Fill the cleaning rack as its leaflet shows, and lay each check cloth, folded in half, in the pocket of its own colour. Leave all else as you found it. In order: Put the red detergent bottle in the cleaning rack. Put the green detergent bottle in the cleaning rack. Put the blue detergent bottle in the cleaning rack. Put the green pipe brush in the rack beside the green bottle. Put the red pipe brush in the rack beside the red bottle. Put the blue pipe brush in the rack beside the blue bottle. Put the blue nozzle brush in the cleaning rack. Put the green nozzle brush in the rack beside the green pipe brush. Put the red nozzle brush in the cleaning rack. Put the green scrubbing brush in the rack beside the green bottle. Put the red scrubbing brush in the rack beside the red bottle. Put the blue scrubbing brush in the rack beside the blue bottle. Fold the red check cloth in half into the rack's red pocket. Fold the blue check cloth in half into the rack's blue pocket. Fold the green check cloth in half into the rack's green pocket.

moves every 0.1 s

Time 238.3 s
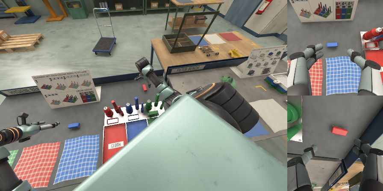C556 R506658392512597521447488584093t500444645i512555647m488555647e547619317 L369635291495585553600500508062t500540645i512462646m488461646e414621203 E460556

R498510514495514501500
R498512514495513501500
R498514514495513502500
R498521514495513502500
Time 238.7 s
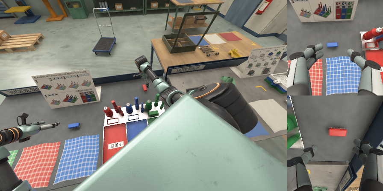C556 R505664398513599510465495593094t500444645i512555647m488555647e540614323 L369635291495585553600500508062t500540645i512462646m488461646e414621203 E460556

R498527512496512501500
R499530508497508500500
R500528504498505500500
R500521502499503500500
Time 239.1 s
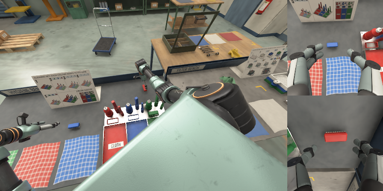C556 R504677401514599504476500597094t500444645i512555647m488555647e533609328 L369635291495585553600500508062t500540645i512462646m488461646e414621203 E460556

R500514501
R501506500500500500500
hold
hold
hold
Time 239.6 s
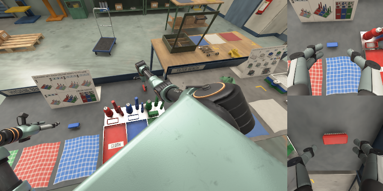C556 R504680402514599503476500597094t500444645i512555647m488555647e531607329 L369635291495585553600500508062t500540645i512462646m488461646e414621203 E460556

R500505498
R500512499
R500515499
R500514499
